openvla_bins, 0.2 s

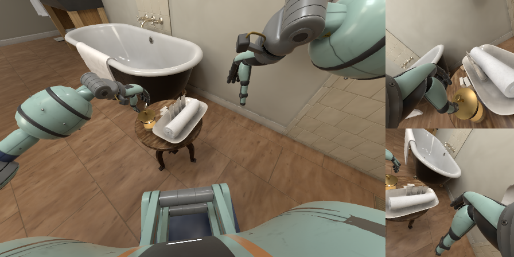R 137 -122 404, 0 64 77, -10 -76 64, 96, tips 15 -12 123, 21 106 124, 4 106 125, -13 107 122. L -235 -109 601, 0 50 87, -40 79 -46, 50, tips 15 -14 124, 21 -79 125, 4 -79 125, -12 -80 122. Camera 1002, 0 -64 -77

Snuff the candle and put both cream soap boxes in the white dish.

128 128 128 128 128 128 255 128 128 128 128 128 128 128 128 128 128 128 128 128 128 128 128 128 128 142 128 133 129 126 122 130 128 136 126 128 133 126
